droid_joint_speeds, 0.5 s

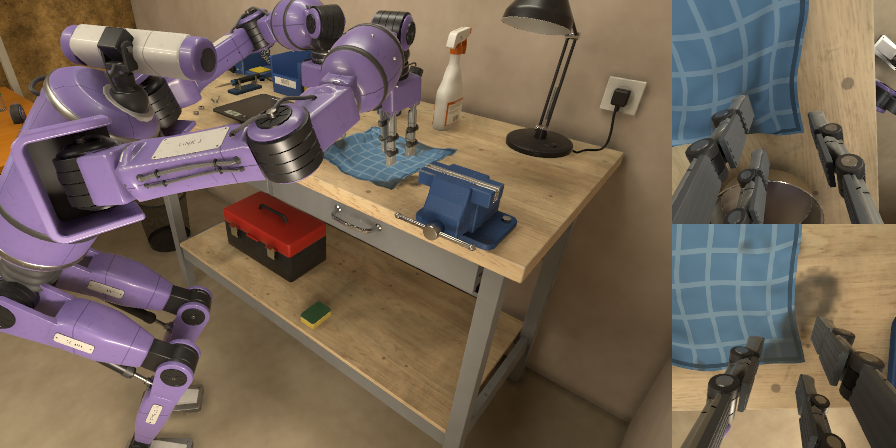R joints 136 50 -67 76 -82 99 27, 696 2 990, 10 12 -99, 51 -86 -6, 37. L joints 141 80 -78 109 113 -100 17, 554 158 974, -1 0 -100, -72 -70 0, 44. Torso joints 234. Camera 517 -917 1397, 5 83 -55, 100 -6 0

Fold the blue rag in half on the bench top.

[0.01, -0.04, 0.02, -0.08, -0.01, 0.08, -0.74, 0.71, 0.00, 0.00, 0.00, 0.00, 0.00, 0.00, 0.00, 0.65, 0.000]
